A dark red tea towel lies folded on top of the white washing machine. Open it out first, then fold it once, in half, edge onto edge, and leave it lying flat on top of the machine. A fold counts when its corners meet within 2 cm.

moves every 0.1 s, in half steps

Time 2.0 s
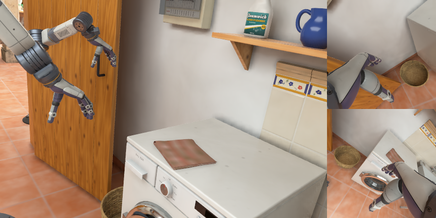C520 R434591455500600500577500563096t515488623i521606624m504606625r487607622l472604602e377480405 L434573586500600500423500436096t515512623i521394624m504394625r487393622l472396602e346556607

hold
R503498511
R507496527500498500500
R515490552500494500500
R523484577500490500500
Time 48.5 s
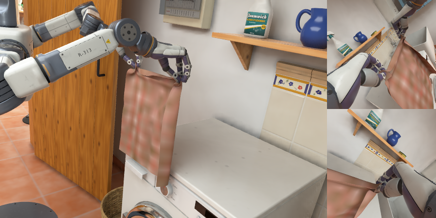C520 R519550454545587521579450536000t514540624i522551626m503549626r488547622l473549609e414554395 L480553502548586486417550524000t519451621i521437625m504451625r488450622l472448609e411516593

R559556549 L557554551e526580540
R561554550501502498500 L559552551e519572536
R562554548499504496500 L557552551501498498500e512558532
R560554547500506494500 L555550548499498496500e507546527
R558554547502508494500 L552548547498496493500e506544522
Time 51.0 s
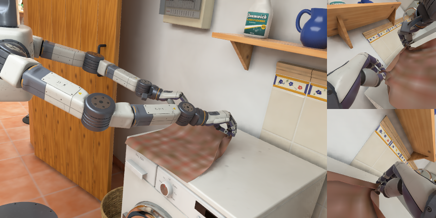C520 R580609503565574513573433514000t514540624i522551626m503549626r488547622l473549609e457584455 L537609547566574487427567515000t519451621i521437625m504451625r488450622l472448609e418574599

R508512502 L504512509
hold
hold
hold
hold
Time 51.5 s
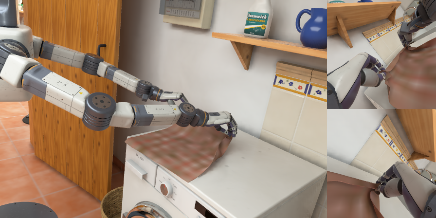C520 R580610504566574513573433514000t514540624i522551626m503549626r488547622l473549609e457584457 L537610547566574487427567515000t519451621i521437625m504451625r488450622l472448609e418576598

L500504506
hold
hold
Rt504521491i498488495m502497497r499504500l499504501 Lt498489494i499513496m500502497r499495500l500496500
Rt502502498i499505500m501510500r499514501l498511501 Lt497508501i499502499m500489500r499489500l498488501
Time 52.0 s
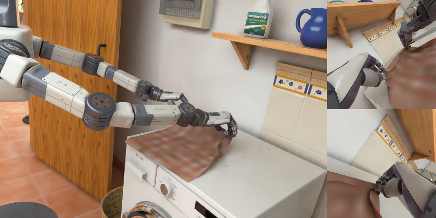C520 R580610504566574513573433514000t514540624i522552626m504551626r487549622l472551610e457584457 L537610548566574487427567515000t519452621i521437625m504450625r487448622l472446609e418576598

Rt501486500i499512499m501515500r499522500l499522500 Lt496523503i500494500m500485500r500485500l500484500
Rt501482501i499518500m500518499r500518500l500517500 Lt496526503i500492500m501481500r500484500l501484500
Rt501481501i500518499m500515499r501511499l501509499 Lt497522502m501484500r501490500l502492499
Rt500492501i500510500m500508500l501505499 Lt499509501m500492500r500494500l501494499
Rt500498500i500502500m500502500 Lt500501500r500497500
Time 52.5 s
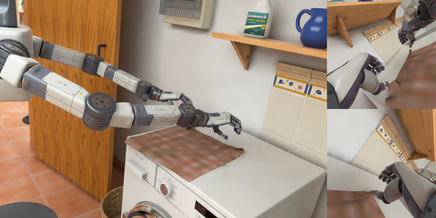C520 R580610503566574512573433514034t515522624i521572625m504571625r488570622l472571609e457584457 L537610548566574487427567514034t515479624i521429625m504429625r488430622l473428609e417576599

Ri501500500m501500500r500502500l501504500 L500500500t500499500l500497500
R498498499i500499500m500500499 L499496498r500498500
R497492497t500498500i500503500m500503500r500503500l500504500 L497490497t500503500i500497500m500498500r500497500l500497500
R493484494 L493484494
R490476491t500495500i500505500m500504500r500504500l500505500 L491476494t500504500i500496500m500495500r500496500l500496500
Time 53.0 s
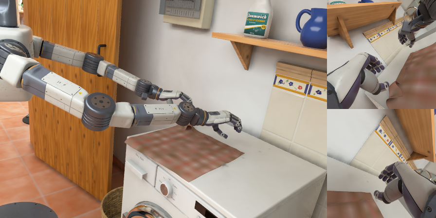C520 R579608503566574513573433514037t515521624i521573626m504574625r488574622l472576609e457584455 L536608547566574487427567514038t515480624i521427625m504427625r487426622l473424609e417575600

R486472490i500503500m500503500l500503500 L486472490t500503500i500497500l500497500
R483472487t500495500i500504500m500504500r500504500l500504500 L483474487t500504500i500496500m500495500r500496500l500496500
R476476481r500503500 L476478481r500497500l500497500
R468482473t500496500i500504500m500504500r500504500l500504500 L469480475t500504500i500496500m500497500r500496500l500496500
R461486467i500502500l500502500e479496438 L461486467
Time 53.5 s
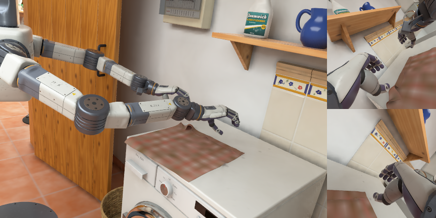C520 R573602498566574512573433515049t515515624i521579626m504579625r488579622l472582609e455583445 L530602543566574487427567514048t515485624i521421625m504421625r487421622l473419609e417571604

R459490466i500502500l500502500e477494440 L459490466t500503500m500498500r500497500l500498500
R466492472r500501500e480494451 L466492472l500499500
R477496484r500501500e486498469 L478494482r500499500
R490498491e494498484 L490498491
hold
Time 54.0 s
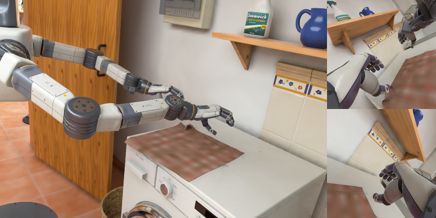C520 R567600492566574512573433514051t515514624i521580626m504580625r488581622l472583609e450582434 L524600537566574487427567514052t514487624i521420625m504420625r487419622l472417609e416571606

hold
hold
R495504495501502504500 L488502491499498502500e500494500
R490510485499502512500m500499500r500499500l500499500 L475506479501494504500t501498500i500501500r500501500l500501500e501496496
R481516472497504520500i500499500 L456510463500490506500t501499500m500501500e505498489
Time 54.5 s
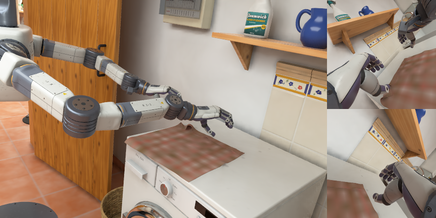C520 R565602490561578511577438514051t515514624i521580626m504580625r488580622l472582609e450580433 L520601535565576489425565512051t515486624i521421625m504420625r487419622l472418609e416570606

R475522462497506528500t500502500 L442514453499488510500m501500500r500502500e506500485
R472528459497508532500t500501500r500499500 L434514447501486513500t500493500i500503500m500502500l500501500e508500477
R470528459497508534500r500499500l500499500 L430516446503486513500t500499500i500501500m500500501r500502500l500502500e508510471
R470528459497508534500t500506500i500497500m500498500 L430518446503484513500t500490499i500505500m500503500e503534466
R470528457497508534500t500501500i500499500m500500501r500498500l500498500 L432518446501484513500t500501500i500501500m500501500r500502500e503538459
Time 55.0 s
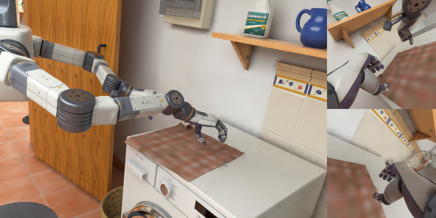C520 R557609480540592506591460510048t515516624i521579626m504579625r488579622l472581609e448573427 L504605523558581497419558503045t515482624i521423625m504421626r487421622l472420609e418573600

R470530457495508534500t501508499i500495499m500498499 L434516447501486513500m500502499l500501500e503528457
R470530457495508534500t500499500i500499500m500499500 L436514452501486511500m500502500e506514454
R470530457497508534500 L448514461502488509500
R472530459497508532500m500499500r500499500l500499500 L467510475500492506500m500501500
R478532467497506528500t500499500m500499500 L485504488
